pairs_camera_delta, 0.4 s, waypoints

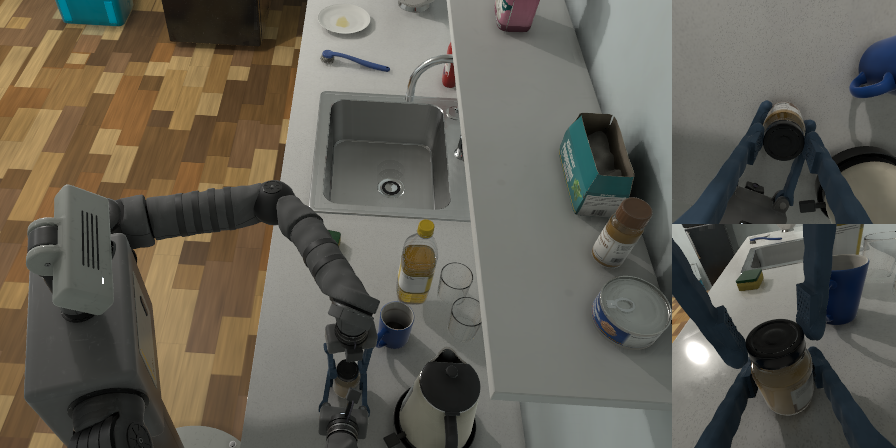R 25 348 1397, 7 -45 89, 100 9 -3, 55. L 26 313 1343, -3 63 78, 98 -12 13, 48. Camera 1338, 3 -63 -78

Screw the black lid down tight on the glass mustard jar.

R: position x=+0 y=+0 z=+0 rotation rx=+0.0 ry=-0.1 rz=+0.0 grip=-9 | L: position x=+0 y=+2 z=+2 rotation rx=-1.8 ry=+36.4 rz=+44.8 grip=-9
